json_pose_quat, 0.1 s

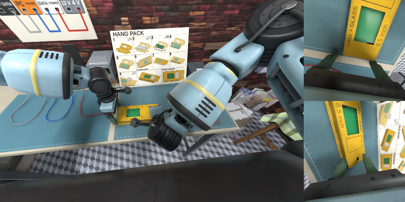R 428 -45 34, 71 4 -71, 70 6 71, 48. L 470 140 14, 0 -1 -100, -100 1 0, 97. Base. Head -6 52. Camera 186 -8 450, 61 -7 -79, -11 -99 0
{"right": {"position": [0.428, -0.045, 0.034], "rotation": [0.267, 0.629, 0.677, 0.274], "gripper": 0.048}, "left": {"position": [0.470, 0.140, 0.014], "rotation": [0.004, 0.703, -0.712, 0.001], "gripper": 0.097}, "base": [0.000, 0.000, 0.000], "head": [-0.106, 0.906]}

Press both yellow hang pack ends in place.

{"right": {"position": [0.428, -0.042, 0.034], "rotation": [0.262, 0.629, 0.676, 0.280]}, "left": {"position": [0.470, 0.137, 0.014], "rotation": [-0.010, 0.709, -0.705, -0.010]}}
